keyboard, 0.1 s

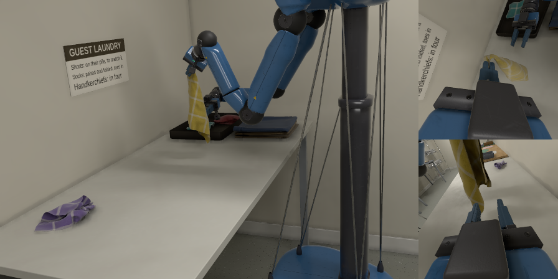R -68 426 2032, -37 20 -91, -93 0 38, 40. L -100 213 1870, -38 59 72, 77 63 -10, 2. Base. Camera 601, -2 27 96, 100 8 0

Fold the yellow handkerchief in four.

L> x2
